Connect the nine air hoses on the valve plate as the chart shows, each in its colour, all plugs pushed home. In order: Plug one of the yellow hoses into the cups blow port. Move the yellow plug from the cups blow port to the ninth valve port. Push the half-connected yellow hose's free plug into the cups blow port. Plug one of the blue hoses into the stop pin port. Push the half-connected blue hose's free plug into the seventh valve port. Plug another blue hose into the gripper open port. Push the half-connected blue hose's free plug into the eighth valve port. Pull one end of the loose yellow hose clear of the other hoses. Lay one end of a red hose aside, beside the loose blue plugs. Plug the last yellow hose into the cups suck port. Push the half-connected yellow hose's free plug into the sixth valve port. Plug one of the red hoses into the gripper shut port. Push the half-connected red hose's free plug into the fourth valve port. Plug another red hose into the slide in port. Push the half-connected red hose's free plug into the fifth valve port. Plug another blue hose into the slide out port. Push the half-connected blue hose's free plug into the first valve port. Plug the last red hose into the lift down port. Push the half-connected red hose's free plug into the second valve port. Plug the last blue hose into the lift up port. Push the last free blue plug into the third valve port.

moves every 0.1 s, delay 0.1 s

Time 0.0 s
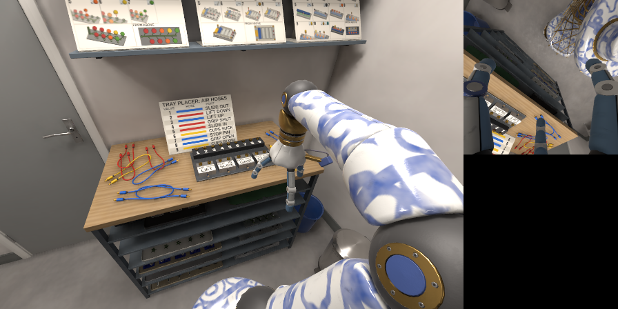C537 R535595344499600499417498444142t500418647i571541647m429541647e540538265 E467537

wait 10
R500497500
R500491500e500491500
R500484500e500482500
R500477500e500477500
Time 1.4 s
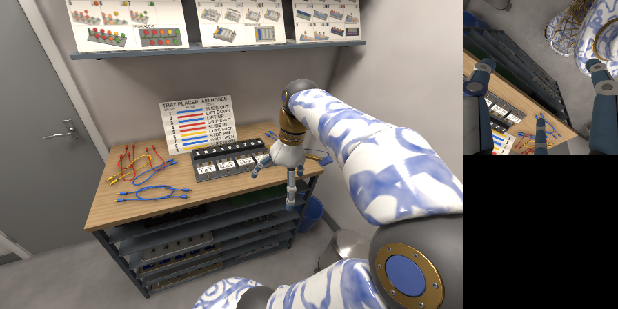C537 R535595344499600499417498444142t500418647i571541647m429541647e540538265 E467537

R500472500e500478500
R500473500e500478500
R500477500e499478500
R500480500e499479500
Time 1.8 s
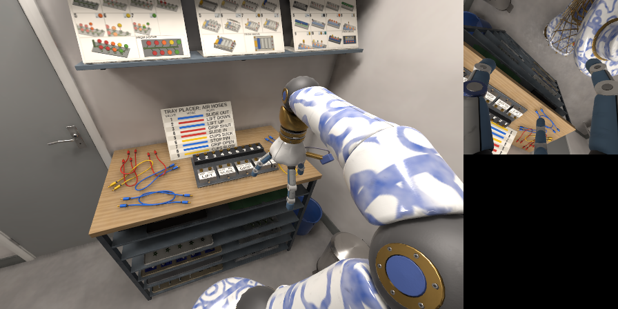C537 R535594344499600499417498444142t500418647i571541647m429541647e540538265 E467537

R500481500e500480500
R500481500e501480500
R500483500e501479500
R500490500e500483500
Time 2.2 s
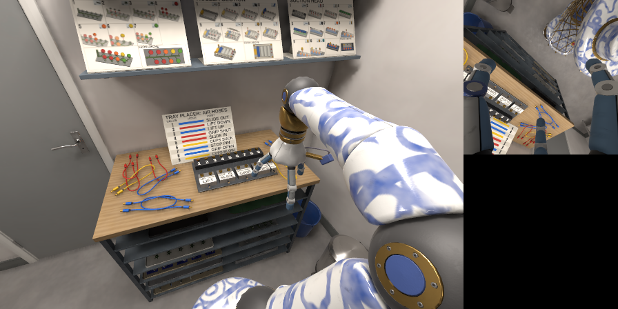C537 R535594344499600499417498444142t500418647i571541647m429541647e540538265 E467537

R500497500
hold
hold
hold
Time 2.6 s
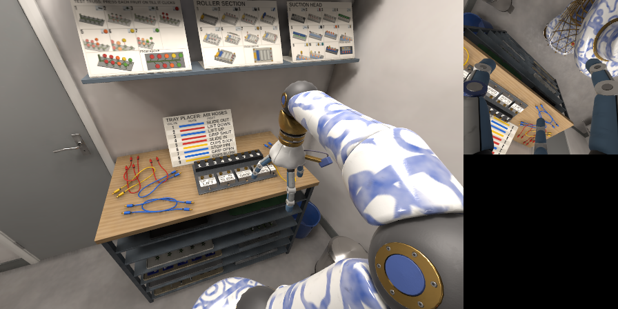C537 R535596344499600499417498444142t500418647i571541647m429541647e540538265 E467537

hold
B502497499
B506491495
B512481489
B518472484
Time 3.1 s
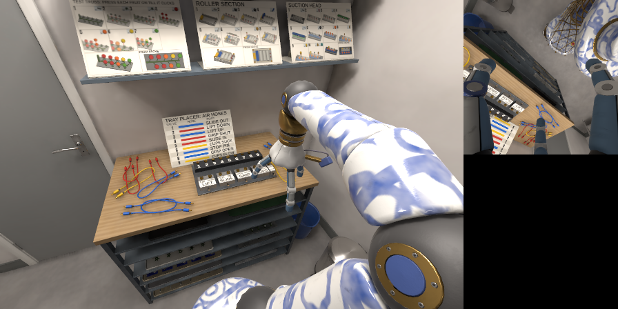C537 R536595344499600499417499444142t500418647i571541647m429541647e541538267 E467537

B524463480
B528456476
B532450472
B534446470
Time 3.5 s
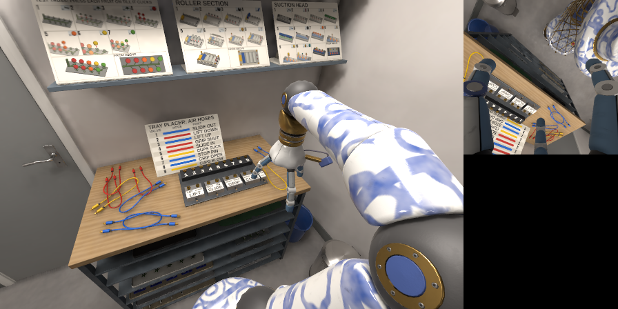C537 R535596344499600499417499444142t500418647i571541647m429541647e542538268 E467537

B536443469
B536442469
B536443469
B534445470
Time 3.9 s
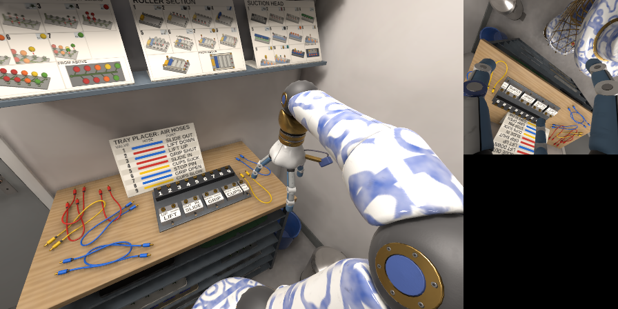C537 R535596344499600499417498444142t500418647i571541647m429541647e542538268 E467537

B531450472
B528456476
B524463480
B518472485
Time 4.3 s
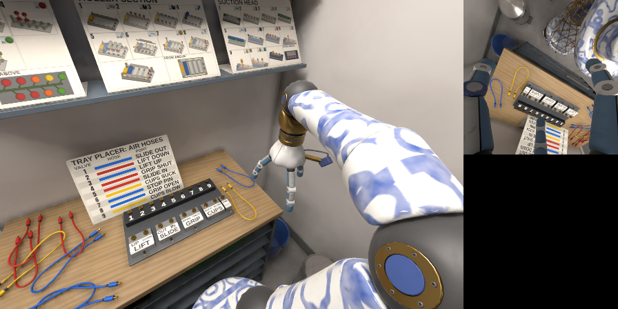C537 R535596344499600498417498444142t500418647i571541647m429541647e541538267 E467537

B512481490
B506491495
hold
hold
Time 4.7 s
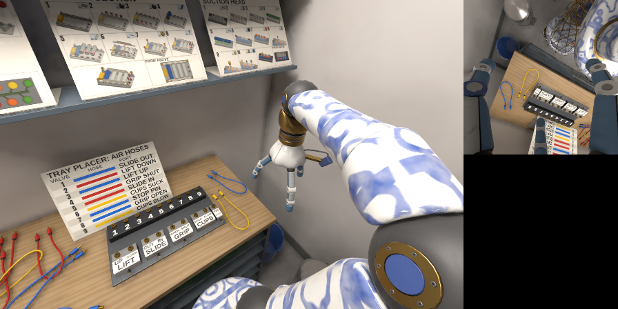C537 R535596344499600498417498444142t500418647i571541647m429541647e540538265 E467537

hold
hold
E505502
E526510
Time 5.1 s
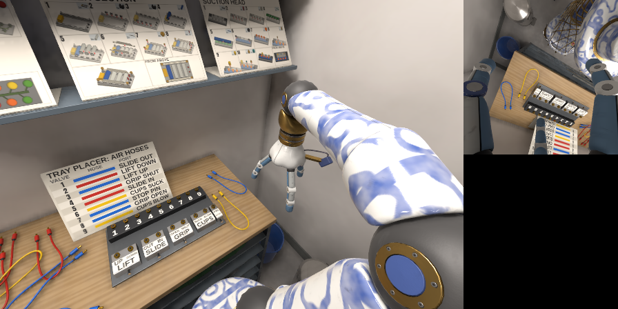C537 R536596344499600499417498444142t500418647i571541647m429541647e540538265 E467537

E558523
E589535
E606542
E603540
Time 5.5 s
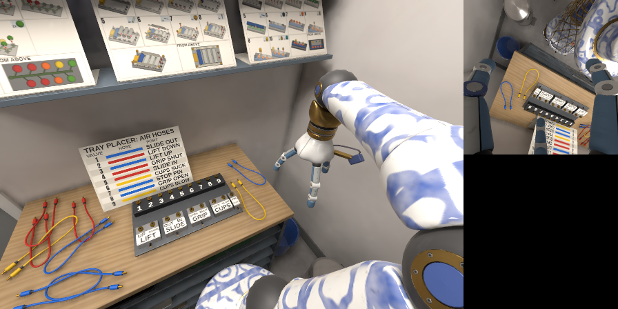C542 R562594333499600499406498465142t500418647i571541647m429541647e548536255 E481542

E579531
hold
hold
hold
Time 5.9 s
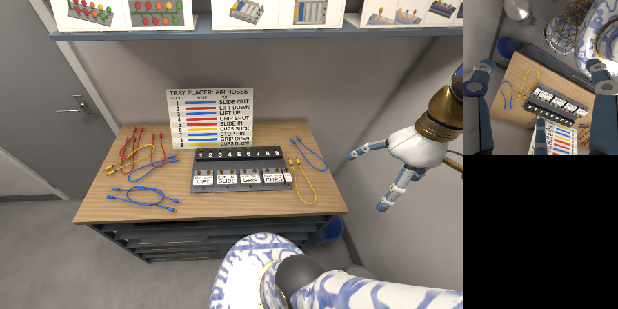C550 R592591310498600499400498497142t500418647i571541647m429541647e553533240 E499550

hold
hold
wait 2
R484512515500508500500t500505500i496498500m504498500
R469524530500516500500t500510500i491495500m509495500
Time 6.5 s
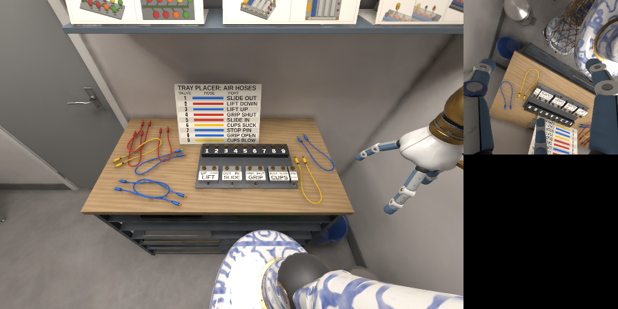C550 R592591309498600500400498500142t500418647i571541647m429541647e552533241 E500550

R460530539500519500500t500512500i490494500m510494500
R459531540500519500500t500510500i491495500m509495500
R459529538501519500500t500507500i491495500m509495500
R458527536501519501500t500505500i491495500m509495500
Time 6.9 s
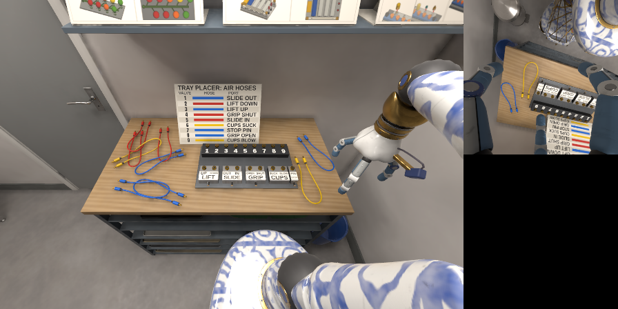C550 R576604325499600499404499526121t500432647i559534647m441534647e547530254 E500550

R458527536501519501500t500505500i491495500m509495500
R459528537501519501500t500506500i491495500m509495500
R461529537501519500500t500507500i491494500m509494500
R464529536501519500500t500508500i491494500m509494500
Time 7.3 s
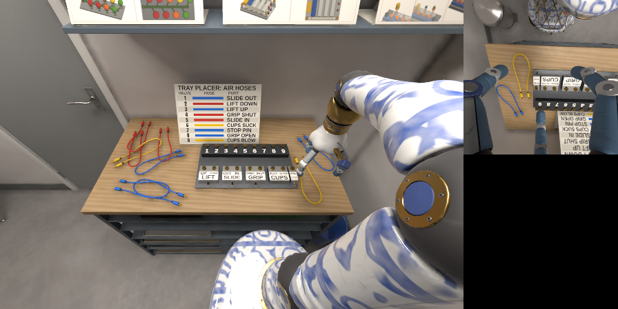C550 R558616341499600499414499552100t500438647i549528647m451528647e540529270 E500550

R463530537501519501500t500508500i490494500m510494500
R461531538502519501500t500508500i490495500m510495500
R460529538502519500500t500508500i490494500m510494500
R460526536501519500500t500508500i489494500m511494500
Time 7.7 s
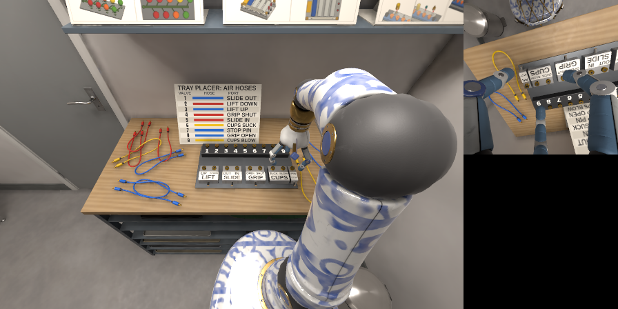C550 R542629357499600500432499573077t500448647i538522647m462522647e530533287 E500550

R468522530501516501500t500510500i489494500m511494500
R477517524501511501500t500512500i489494500m511494500
R488509513502506501500t500512500i495497500m505497500
Rt500513499i496497499m504497499e494502503
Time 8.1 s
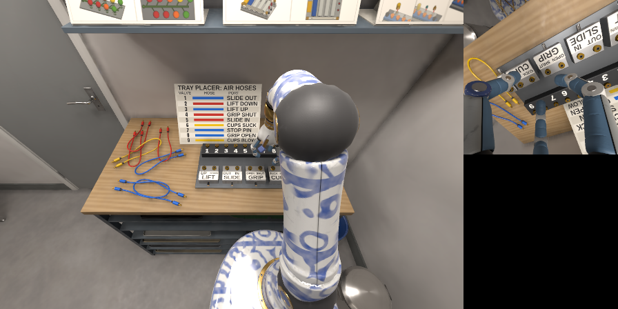C550 R530637369499600500448500585050t500460647i526515647m474515647e523538298 E500550

Rt500504499i497498499m503498499
Rt500509497i486492495m514492495
R500500501500500500500t500502500i499500500m501500500
Rt500503501
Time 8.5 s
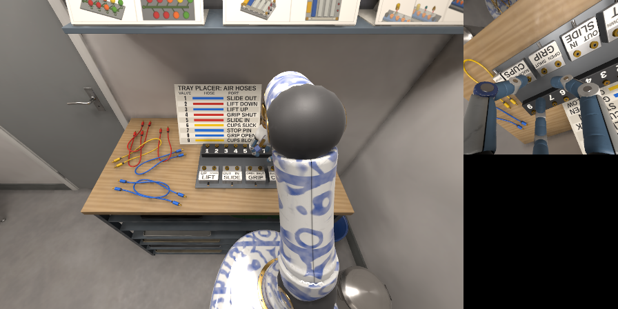C550 R530637369499600501449498586031t500471645i518510645m482510645e522538298 E500550

R500500501500502500500t500502501
R500500507500513500500t500505498i494496497m506496497
R500499514500525500500t500516493i479488489m521488489
R499500517500530500500t500500501i502501501m498501501
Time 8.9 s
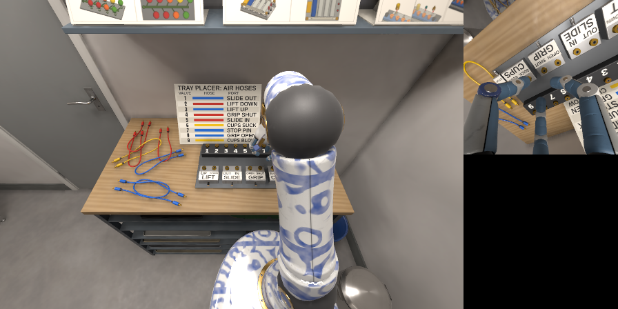C550 R530637372499600501460498592029t500475645i519511645m481511645e521540300 E500550

R499499518500531500500
R500499518500532500500t500492504
R501499518500532500500
R501500518501531500500
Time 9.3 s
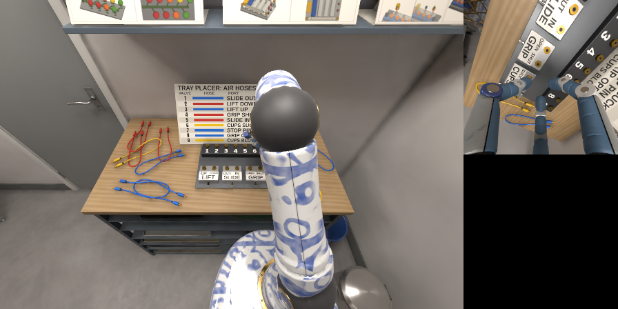C550 R530637380500600501505499600034t500474647i521512647m479512647e517544307 E500550

R501500518501531500500
R499500518500531500500
R499500518500532500500e489515514
R500499517501532500500e489515513
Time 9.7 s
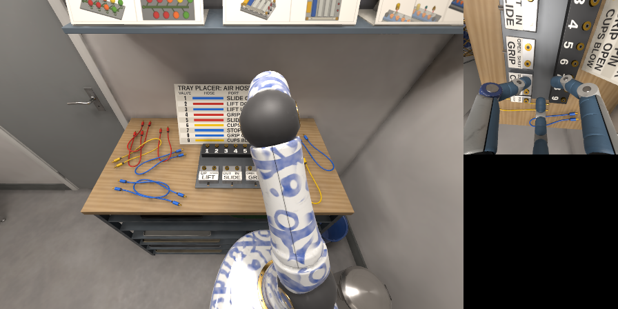C550 R530637389500600501549499587036t500474647i523513647m477513647e513550313 E500550

R500499516501531500500
R500500517501531500500
R501501518500530500500
R501501515500525500500
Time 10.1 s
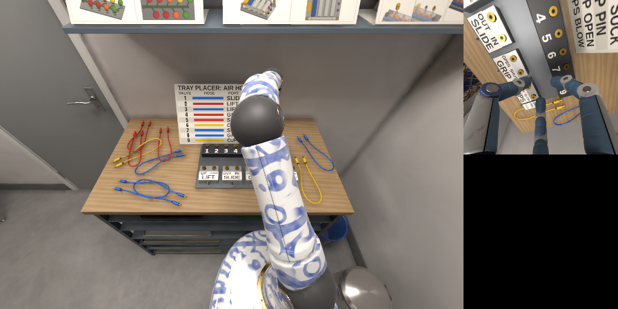C550 R531637396501600501583499556036t500474647i523513647m477513647e511557319 E500550

R500500510501518500500
R500499504501510500500
hold
R500500500
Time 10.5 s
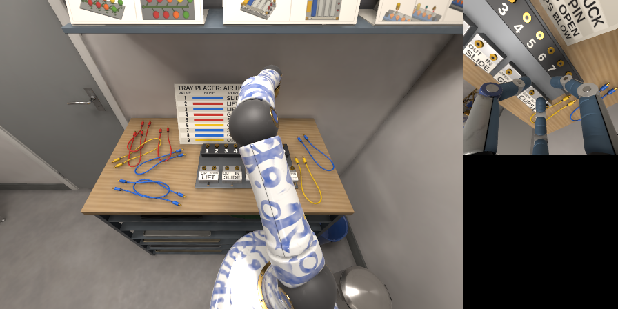C550 R532637400501600501594499535036t500474647i523513647m477513647e510559321 E500550

hold
R501501499500502500500t500503500i497498500m503498500
R510507497500513500500t500507497i490494496m510494496
R519512495501526500500t500502500i498499500m502499500
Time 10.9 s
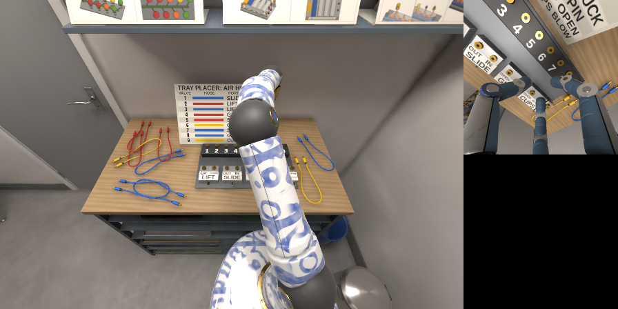C550 R533638399501600501596499528030t500477646i520511646m480511646e510559321 E500550

R523515493501533500500t500508497i490494495m510494495
R522515493501534500500t500498502i503502502m497502502
R521515494501534500500t500498501e496508505
R522515494500534500500
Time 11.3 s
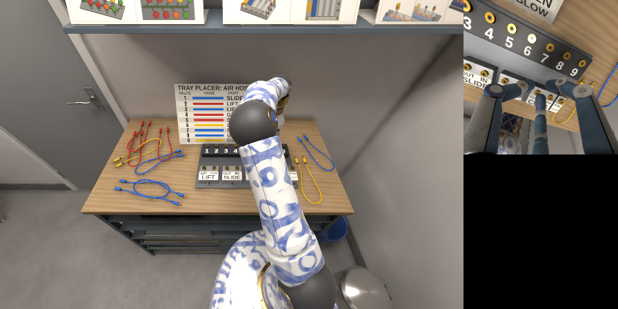C550 R543644396501600502598499479025t500479646i517510646m483510646e510561323 E500550

R522515494500533500500
R522514494501533500500
R522515493501534500500
R522514493501534501500
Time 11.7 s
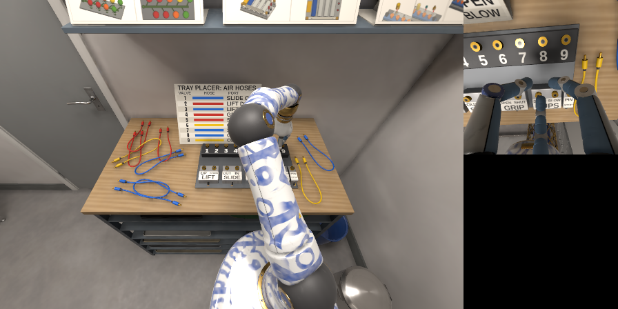C550 R553651393502600501576500435029t500477646i519511647m481511647e510565325 E500550

R522515494501533501500
R521515495501533501500e501513510
R521515495500534501500
R520514496500532501500
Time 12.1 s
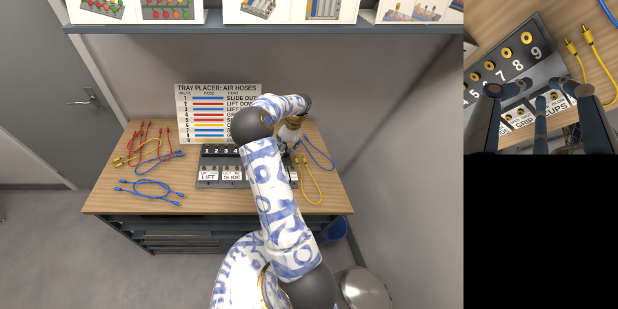C550 R563657390500600502536501407030t500477646i519511647m481511647e511570329 E500550

R517512496501527500500
R513509496501520500500
R506504498500510500500
hold
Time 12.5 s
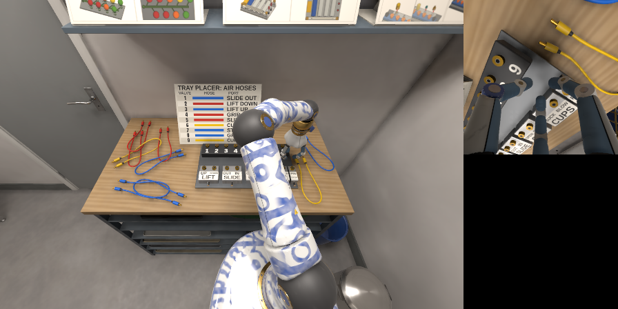C550 R568661388500600502506502400030t500477646i519511647m481511647e512572332 E500550

R500500500
hold
Rt500488500i495497500m505497500
Rt500478501
Rt500477500
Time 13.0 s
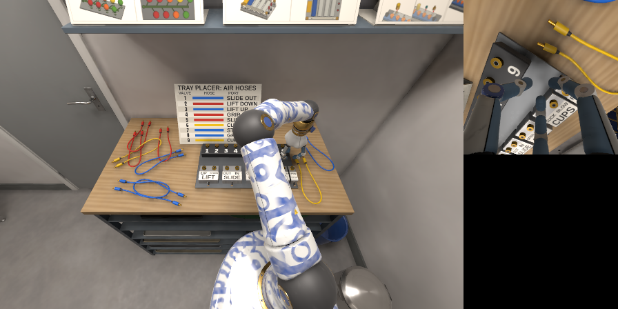C550 R568661388501600502507502400031t500471647i518510647m482510647e512573332 E500550

Rt500484500
hold
hold
hold
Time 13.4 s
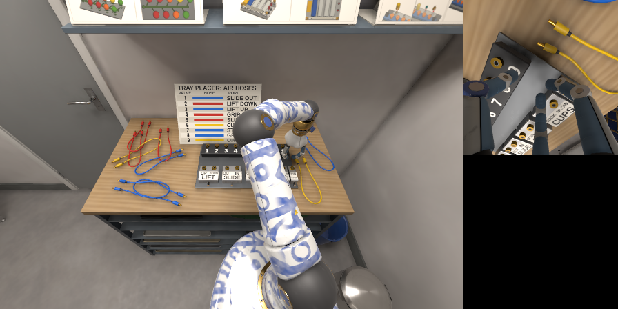C550 R568661388501600502507502400039t500451647i515509647m485509647e512573332 E500550

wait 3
R518506497500494500500
R535514494500488500500
R537527494500490500500e525513514
R525534495500494500500e518518514
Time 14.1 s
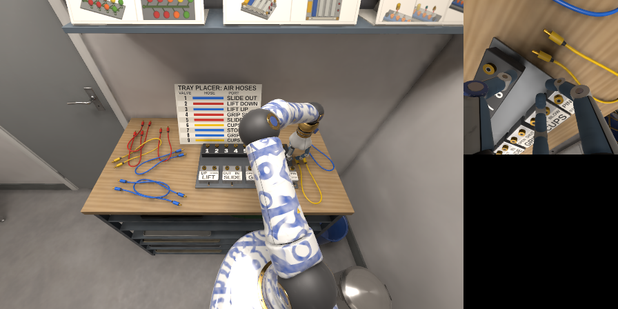C550 R577666386500600502517502401039t500451647i515508647m485508647e520575336 E500550

R512524497e509513508
R505509498501499500500m499501500
Rm497506501
Rm495509502
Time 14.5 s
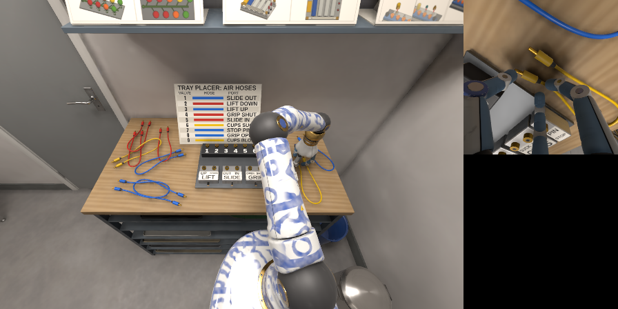C550 R582674386500600502521502402037t500451647i515508647m488505646e523578338 E500550

R499501499m498508502
R500504499m497509502
R501505500500499499500m495507503
R501503501m492502503
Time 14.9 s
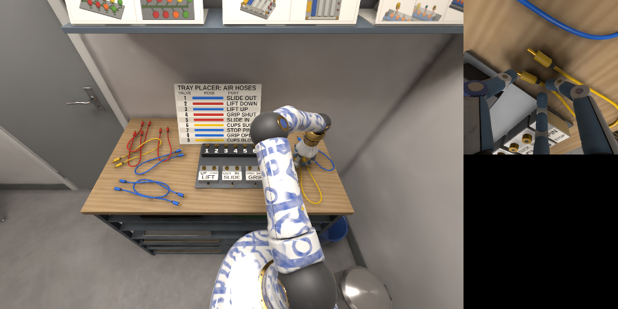C550 R582675386500600502521502402039t500451647i515508647m489512646e523579338 E500550

Rm491498502
R499500500m493497501
Rm495496500
Rt500501500m496495499
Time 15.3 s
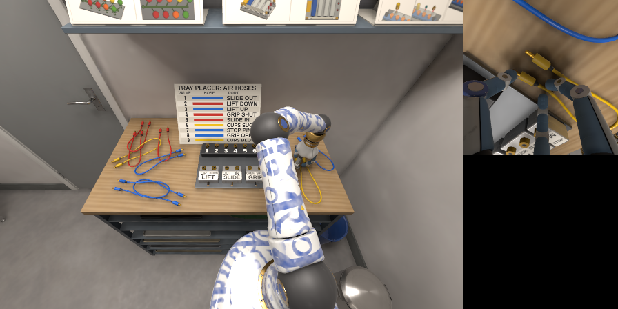C550 R583675386500600502522502402041t500451647i515508647m485513648e523579338 E500550

Rm497495499
Rt500501499
Rt500501499
hold
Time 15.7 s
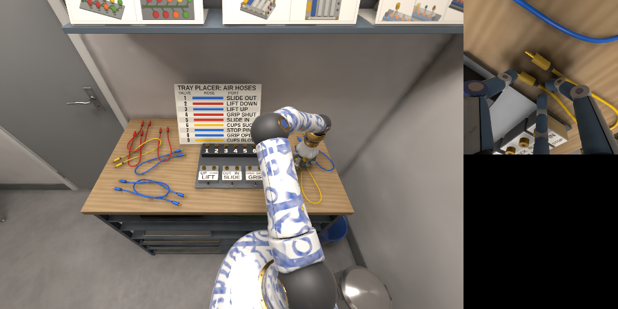C550 R583675386500600502522502403039t500452646i515508647m486510646e523579338 E500550

hold
Rt500500501i497498500m501494500
Rt500499501m500494500
hold
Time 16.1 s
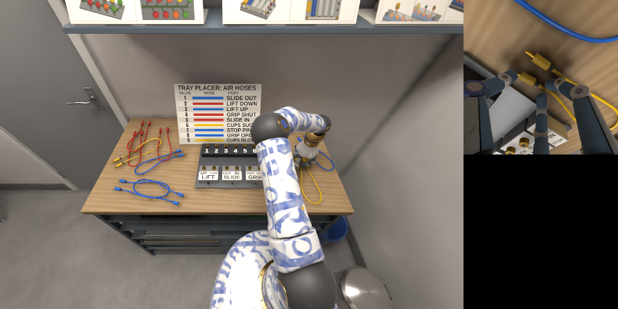C550 R583675386500600502522502402036t500452647i513507647m488507646e523579338 E500550

Ri497498500m499496500
Ri497498500m499497501
R499500500i497498500m499497501
Ri496498500m499497501
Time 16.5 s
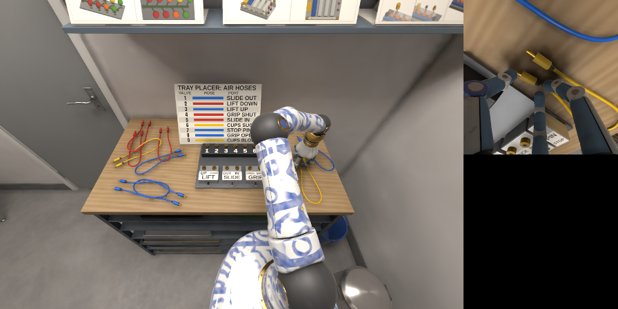C550 R583675386500600502522502402032t500451647i510505647m488503646e523579338 E500550

Rm500497500
Rm500497500
Rm501497499
R500500500
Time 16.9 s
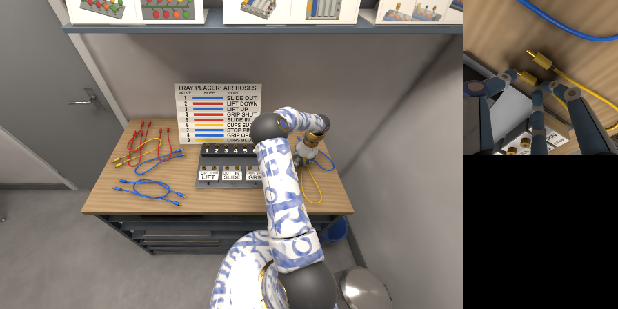C550 R583675386501600502522502402030t500451647i507504647m488500646e523579338 E500550

hold
hold
Ri503502500m499506500
Rm500507500
Rm500507500
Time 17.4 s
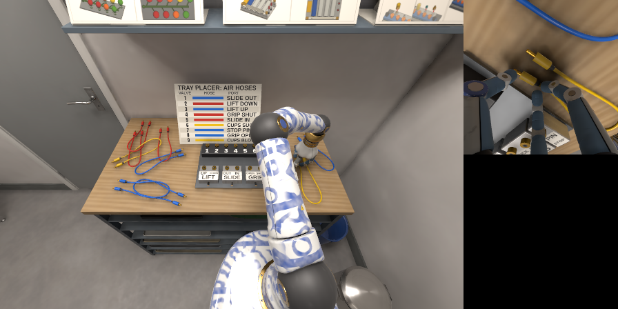C550 R583675386501600502522502402031t500451647i509505647m489502645e523579338 E500550

Rt500501500i503502500m499506500
Ri503502500m500506500
Ri503502500m499506500
Ri503502500m498505500
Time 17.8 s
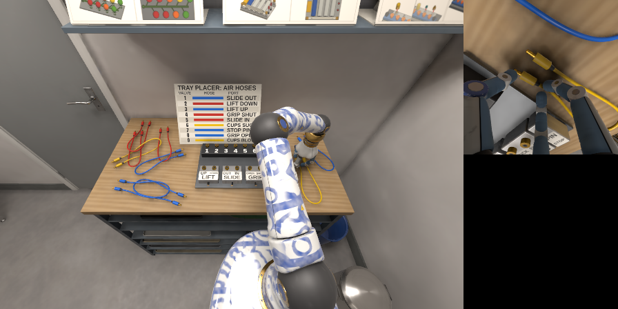C550 R583675386501600502521502402034t500451647i512507647m491509644e523579338 E500550

Ri503502500m496502501
Ri503501500m492498502
Ri503501500m491499503
Ri503501500m490499503
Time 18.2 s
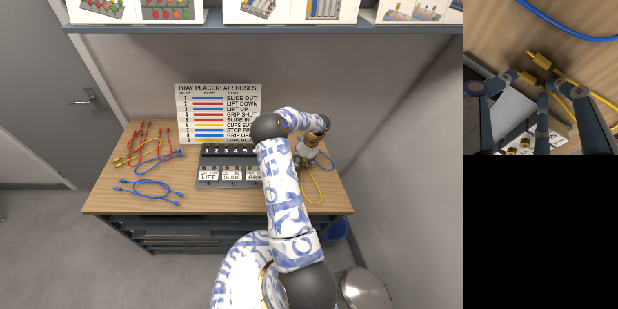C550 R583675386501600502522502402038t500451647i515509647m488510645e523579338 E500550

Ri503502500m490499503
R499498500
R498490500m491499502
R496483500m492498501
